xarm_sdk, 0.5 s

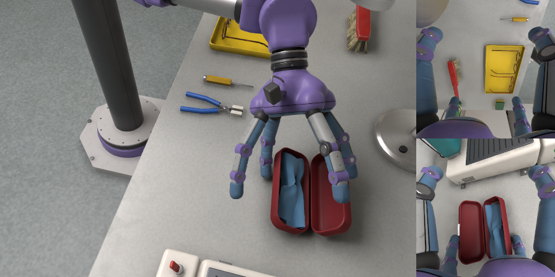R 913 -389 100, 49 -58 -65, -60 32 -73, 195, tips 0 -109 179, 110 0 179, 0 110 179, -110 -1 179. L 736 -40 298, 0 0 -100, -42 -91 0, 195, tips 0 110 179, 110 0 179, 0 -110 179, -110 0 179. Camera 952 -718 622, -33 49 -81, 83 55 0
right.set_servo_cartesian([913.2, -389.1, 100.2, -131.6, -11.0, -130.5])
right.set_gripper_position(850)
right.move_thumb(0.0, -109.4, 179.1)
right.move_index(110.0, -0.3, 178.6)
right.move_middle(0.1, 109.6, 178.9)
right.move_ring(-109.5, -0.6, 179.2)
left.set_servo_cartesian([736.3, -39.7, 297.5, 180.0, 0.0, -24.8])
left.set_gripper_position(850)
left.move_thumb(0.0, 109.8, 178.8)
left.move_index(109.9, 0.0, 178.8)
left.move_middle(0.0, -109.9, 178.8)
left.move_ring(-109.9, 0.0, 178.8)

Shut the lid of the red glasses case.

right.set_servo_cartesian([896.0, -395.8, 104.4, -129.1, -6.5, -131.0])
right.move_thumb(0.0, -110.3, 179.0)
right.move_index(109.9, -0.3, 178.3)
right.move_middle(0.2, 110.0, 179.4)
right.move_ring(-110.0, -0.3, 178.6)
left.set_servo_cartesian([736.1, -40.0, 297.6, 180.0, 0.0, -24.8])
